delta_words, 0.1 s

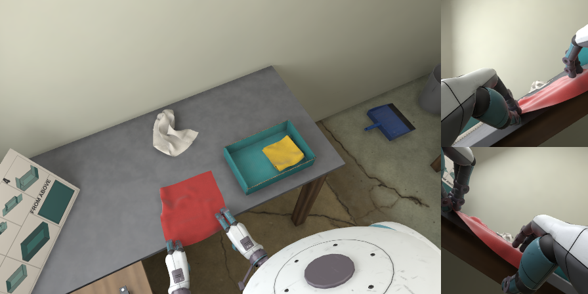R -29 1285 442, -42 64 64, -35 -77 53, 70, tips 21 13 153, 30 103 155, 6 103 155. L -201 1253 356, -23 64 73, 19 77 -61, 0, tips 20 -48 155, 30 -63 155, 6 -62 155. Base. Camera 2007, -3 85 52, 100 4 0

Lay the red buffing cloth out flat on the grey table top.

R left 2 down 1 away 4 open 5t500497500i500502500m500502500 L down 1 tipaway 0t502485495i499507496m500505497 B500500500
